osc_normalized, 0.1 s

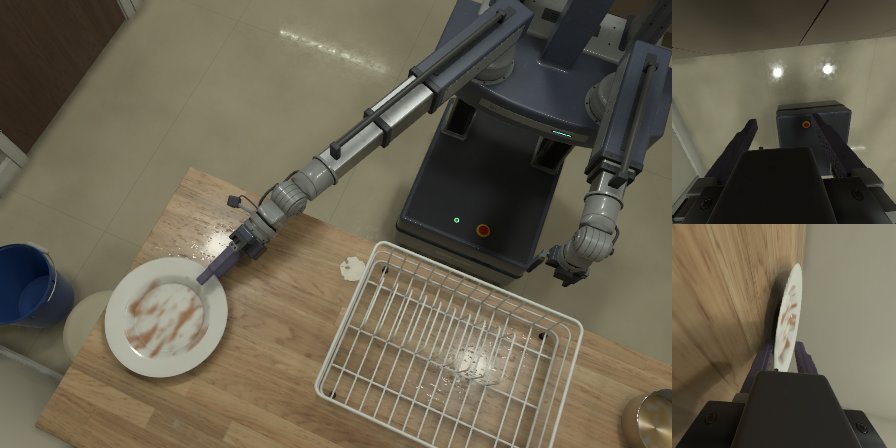R 857 -526 944, 89 -39 -25, 23 -10 97, 32. L 485 169 767, -1 0 -100, 0 -100 0, 80. Camera 1030 -167 2047, -33 -14 -93, -40 92 1

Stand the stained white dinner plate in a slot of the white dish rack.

[0.000, 0.003, -0.002, 0.000, 0.000, 0.000, 0.09, 0.000, 0.000, 0.000, 0.000, 0.000, 0.000, -1.00]
